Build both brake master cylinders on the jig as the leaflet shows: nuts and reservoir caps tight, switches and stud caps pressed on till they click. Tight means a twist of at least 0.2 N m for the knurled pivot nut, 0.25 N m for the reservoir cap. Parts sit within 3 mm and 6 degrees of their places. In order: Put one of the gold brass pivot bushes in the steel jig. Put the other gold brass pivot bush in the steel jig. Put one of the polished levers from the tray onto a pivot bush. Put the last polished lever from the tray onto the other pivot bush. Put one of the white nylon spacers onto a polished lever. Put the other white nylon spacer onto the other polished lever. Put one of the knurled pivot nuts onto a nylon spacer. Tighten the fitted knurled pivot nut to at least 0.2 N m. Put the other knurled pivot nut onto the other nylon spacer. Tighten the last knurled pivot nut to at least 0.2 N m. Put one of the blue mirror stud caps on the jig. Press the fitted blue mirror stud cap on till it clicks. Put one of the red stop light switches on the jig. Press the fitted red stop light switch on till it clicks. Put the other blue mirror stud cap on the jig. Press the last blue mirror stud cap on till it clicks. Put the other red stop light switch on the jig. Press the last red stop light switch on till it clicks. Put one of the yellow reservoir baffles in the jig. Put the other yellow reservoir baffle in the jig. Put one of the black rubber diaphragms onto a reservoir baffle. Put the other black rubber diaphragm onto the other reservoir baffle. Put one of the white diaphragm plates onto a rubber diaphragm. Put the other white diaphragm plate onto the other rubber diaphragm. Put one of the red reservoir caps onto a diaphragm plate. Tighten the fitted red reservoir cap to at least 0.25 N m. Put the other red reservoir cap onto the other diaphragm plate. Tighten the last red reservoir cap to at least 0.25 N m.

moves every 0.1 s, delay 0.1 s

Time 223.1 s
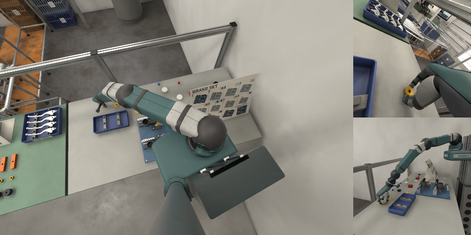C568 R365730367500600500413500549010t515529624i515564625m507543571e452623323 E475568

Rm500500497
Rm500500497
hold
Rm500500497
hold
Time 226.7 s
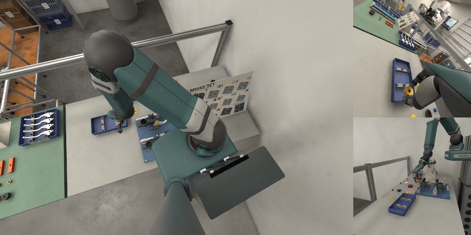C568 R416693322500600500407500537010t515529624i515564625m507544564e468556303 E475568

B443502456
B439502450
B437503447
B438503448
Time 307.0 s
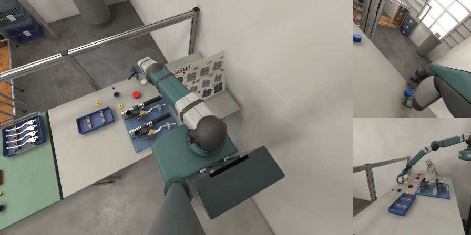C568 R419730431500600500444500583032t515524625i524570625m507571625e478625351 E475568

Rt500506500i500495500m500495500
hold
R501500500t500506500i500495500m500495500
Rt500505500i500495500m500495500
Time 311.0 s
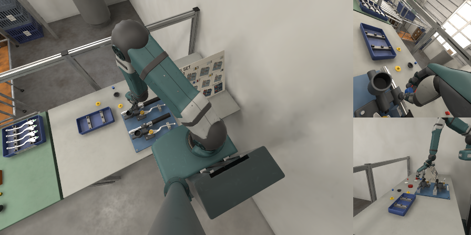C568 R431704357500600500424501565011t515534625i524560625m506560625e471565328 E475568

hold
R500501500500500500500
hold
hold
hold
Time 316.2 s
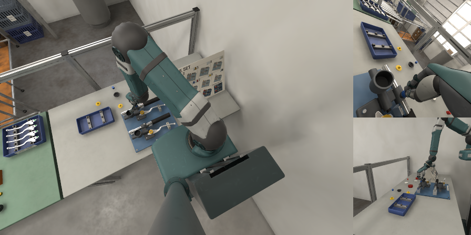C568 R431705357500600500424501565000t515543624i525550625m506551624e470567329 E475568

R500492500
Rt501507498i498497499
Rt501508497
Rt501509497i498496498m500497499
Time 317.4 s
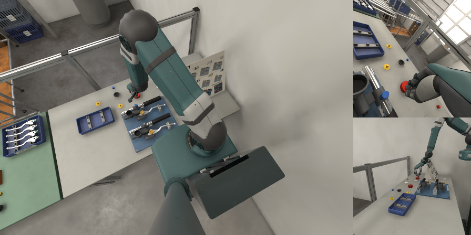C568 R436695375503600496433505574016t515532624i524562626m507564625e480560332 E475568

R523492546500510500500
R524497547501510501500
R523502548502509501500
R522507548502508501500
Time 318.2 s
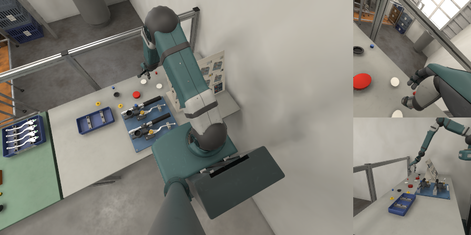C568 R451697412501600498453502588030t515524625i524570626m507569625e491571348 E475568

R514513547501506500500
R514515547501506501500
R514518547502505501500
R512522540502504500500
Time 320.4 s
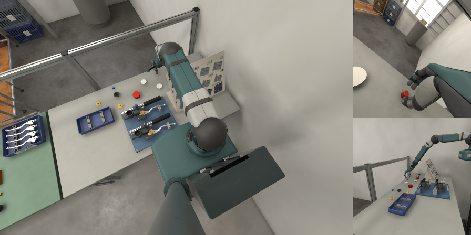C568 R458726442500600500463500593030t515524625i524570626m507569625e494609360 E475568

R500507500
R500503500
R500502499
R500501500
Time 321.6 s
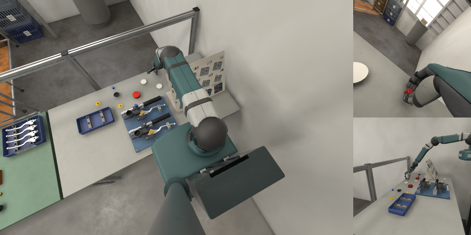C568 R458729442500600500463500593012t515534625i524559626m507561626e494612361 E475568

Rt500505500i500493500m500494500
Rt500502499i500496499m500499499
Rt500506498m500498499
Rt501509497i499498498m500497498
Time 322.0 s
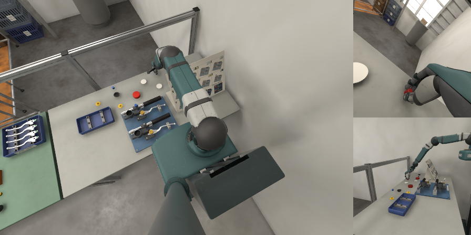C568 R458729442500600500463500593009t515534625i524556626m507560626e494612361 E475568

hold
Ri499496499m499495498
hold
hold
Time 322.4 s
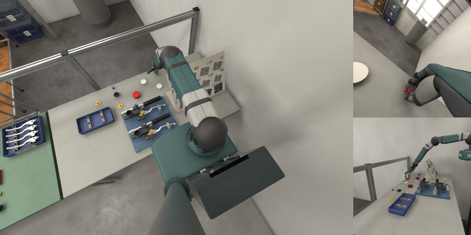C568 R458729442500600500463500593008t515535624i524556626m506559626e494612361 E475568

R500488500
R502474499
R510462493500501500500
R519457487499502500500
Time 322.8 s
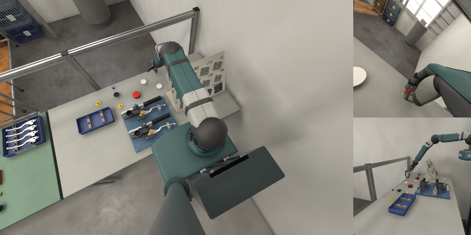C568 R461717440500600500464500593007t516535624i524556626m506559626e495601360 E475568

R525455482500503500500
R528456480500503500500
R530458478500504500500
R531460478500504500500
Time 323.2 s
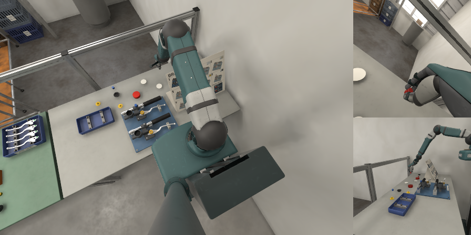C568 R471701432499600501468499595007t516535624i524555626m506559626e501578356 E475568

R533461478500504500500
R535461478500505500500
R535461478499505500500
R535461478499505500500
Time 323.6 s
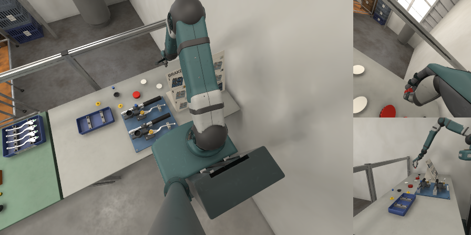C568 R486683422499600502476498597007t516535624i524555626m506559626e508560347 E475568

R535463478500505500500
R535464479500506500500
R536465478500506500500
R537466476499507500500t499507498i499498499
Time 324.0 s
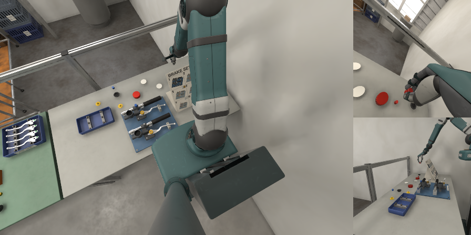C568 R499669414499600503483497599007t516535624i524555625m506559626e517545334 E475568

R540471474499508500500
R543478473499508499500
R547490473499509499500
R549503473499511500500
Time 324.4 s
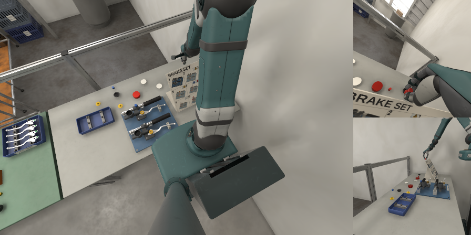C568 R518660401499600503497497600007t515535624i524556625m506559626e524536322 E475568

R548514473498511500500
R546521473498511499500
R544528474498511499500
R543532474498511500500
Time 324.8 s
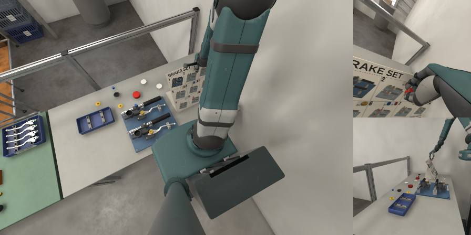C568 R534668391500600501511499599007t515535624i524556625m506559626e530537323 E475568

R541534476499511500500
R540534477499511500500
R539536478499511500500
R537536480500511500500
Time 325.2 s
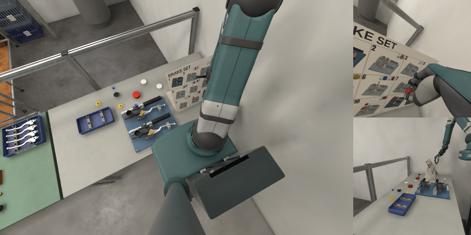C568 R549683381499600499527501596007t515535624i524556625m506559626e540544332 E475568

R531532483500509499500
R525524486501507499500
R515513492501504499500
R507504496
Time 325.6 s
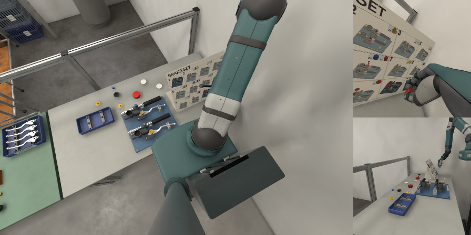C568 R559693375500600500537500593007t515535624i524556625m506559626e548553339 E475568

hold
hold
hold
B494500504
B484500512
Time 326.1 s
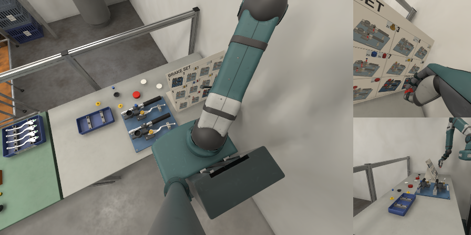C568 R560693375500600500537500593007t515535624i524556625m506559626e549553338 E475568

B471499525
R500499497 B460498539
B451497547
B443496551
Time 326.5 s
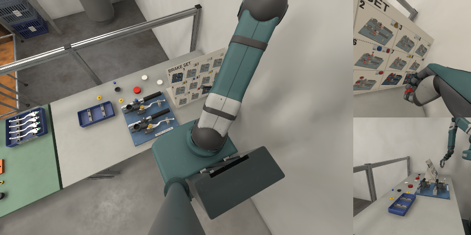C568 R560693375500600500537500593007t515535624i524556625m506559626e549553339 E475568

R500500500 B437496554
B434495555
B433495555
B433495552
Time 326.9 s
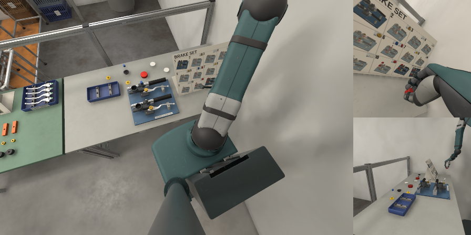C568 R559693375500600500537500593007t515535624i524556625m506559626e549553339 E475568

B436495548
B442496543
B450496535
R500501502 B459497528
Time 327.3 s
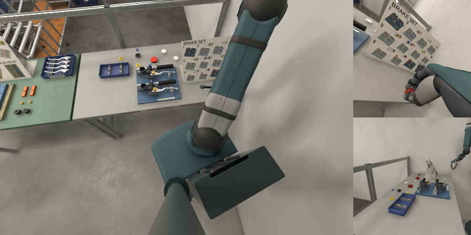C568 R559693376500600501537499593007t515535624i524556625m506559626e549553340 E475568

B470498519
B482498509
B494498504
R500501502 B503498507
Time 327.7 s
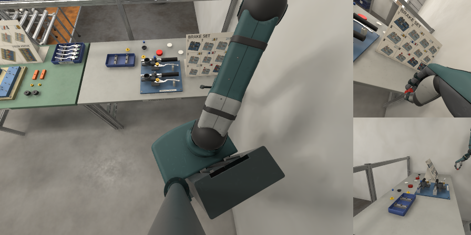C568 R559693376500600501537499593007t515535624i524556625m506559626e549553340 E475568

B509498518
B514499531
R499499500 B520499543
B525500553
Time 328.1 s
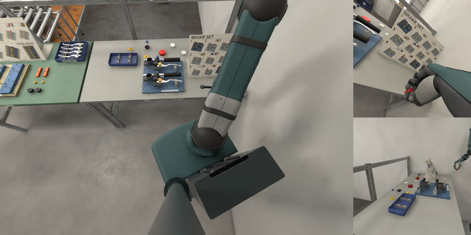C568 R559693376500600501537500593007t515535624i524556625m506559626e549553339 E475568

B529500563
B532501572
B535502580
R499500500 B538502586
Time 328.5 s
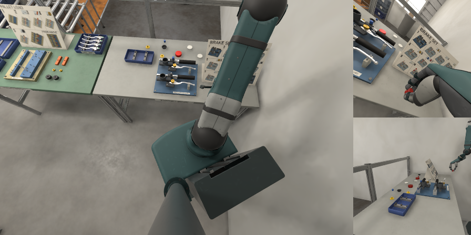C568 R559693375500600500537500593007t515535624i524556625m506559626e546553341 E475568

B540503588
B542503591
B542504591
B542504590
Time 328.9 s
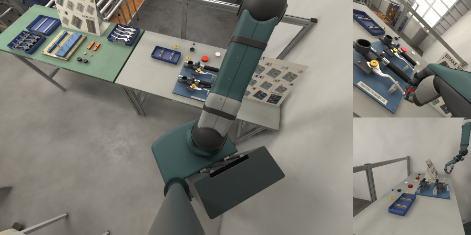C568 R559693375500600500537500593007t515535624i524556625m506559626e549553339 E475568

B541504587
B540504582
B537504577
B534503569
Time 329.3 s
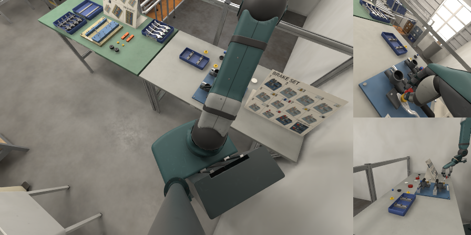C568 R559693375500600500537500593007t515535624i524556625m506559626e549553338 E475568

B530503560
B525503551
B520502540
B516502528
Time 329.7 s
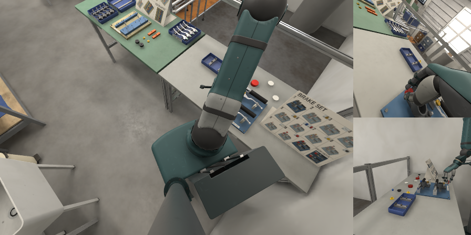C568 R559693375500600500537500593007t515535624i524556625m506559626e548553339 E475568

R501500499 B510502518
B505502507
R501499499 B506502494
R501499499 B516501481
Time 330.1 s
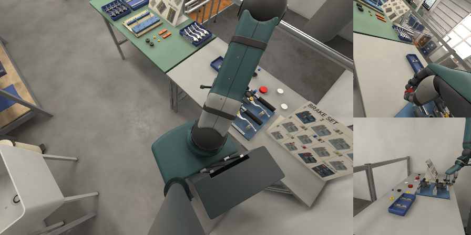C568 R560693375500600500537500593007t515535624i524556625m506559626e549553339 E475568

B529501465
B541500450
R500501503 B550498438
B557497429
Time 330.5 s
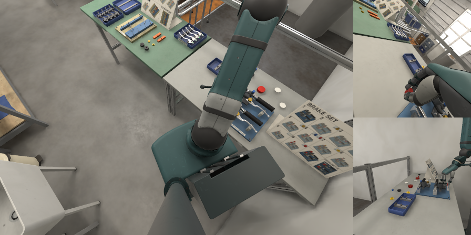C568 R560693375500600500537500593007t515535624i524556625m506559626e549553339 E475568

B563496424
R500501501 B566496421
R500501501 B566495421
B563495424
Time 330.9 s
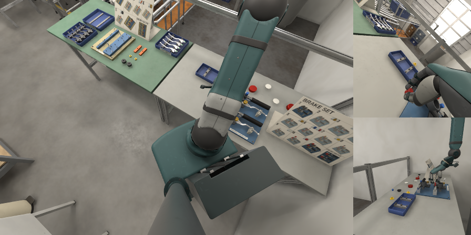C568 R560693375500600500537500593007t515535624i524556625m506559626e550553341 E475568

B557496432
B549497443
B539497454
B528498466
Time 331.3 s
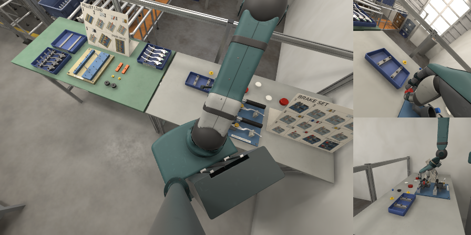C568 R560693375500600500537500593007t515535624i524556625m506559626e550553338 E475568

B516498483
R500499498
R499499498
hold
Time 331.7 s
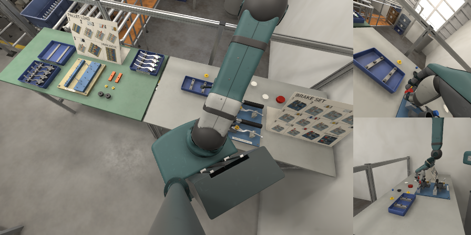C568 R560693375500600500537500593007t515535624i524556625m506559626e549553339 E475568

hold
hold
hold
hold
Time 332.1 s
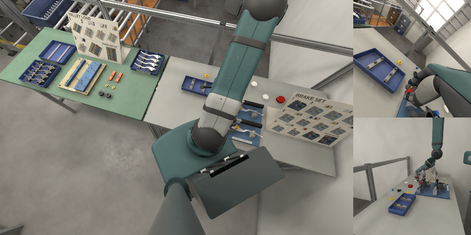C568 R560693375500600500537500593007t515535624i524556625m506559626e549553339 E475568

R509496494499503501500 B500500500
R520492488497507502500
R532488481495511503500
R541485475494513503500
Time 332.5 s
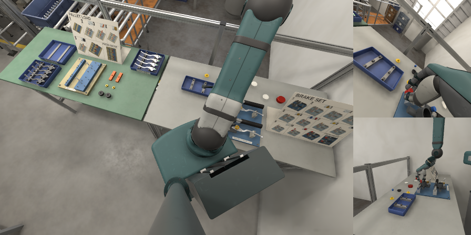C568 R567690371498600496546504589007t515535624i524556625m506559626e552549333 E475568

R545485473496514502500
R545488473500515500500
R545497472502515498500
R543508472502514497500
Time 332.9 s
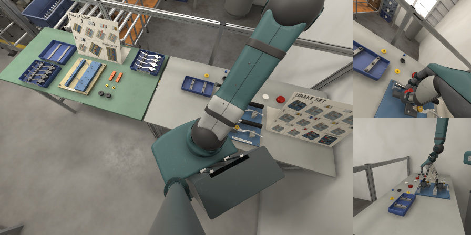C568 R585686360496600496564506577007t515535624i524556625m506559626e560545323 E475568

R535525478502511497500
R526539484502507497500
R516542491502504497500
R508538494
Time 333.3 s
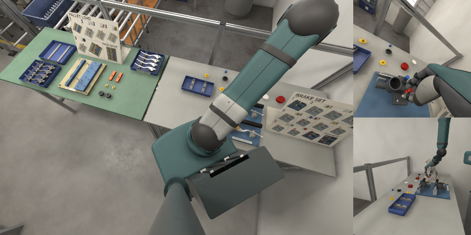C568 R595699354499600499572502569007t515535624i524556625m506559626e574558327 E475568

R503529496
R501521498501500499500
R500513499
R499507500
